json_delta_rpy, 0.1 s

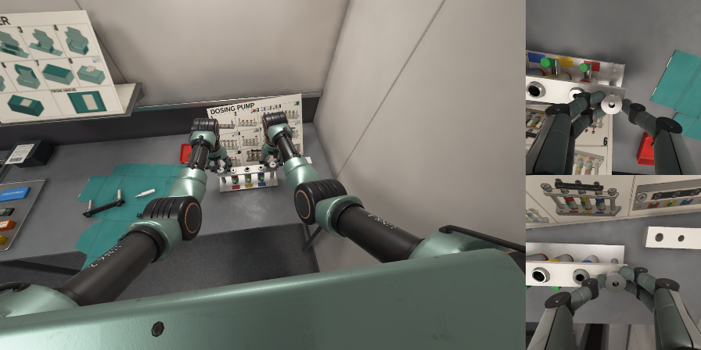R 618 -110 116, 1 0 -100, 9 -100 0, 19, tips 0 -18 145, 12 17 146, -12 21 146. L 616 113 117, 0 0 -100, -9 100 0, 20, tips 0 18 145, 12 -20 146, -12 -17 146. Base. Head -7 57. Camera 131 -8 806, 53 -7 -84, -13 -99 0

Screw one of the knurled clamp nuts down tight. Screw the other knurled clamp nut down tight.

{"right": {"grip": 0.03}, "left": {"grip": 0.04}}
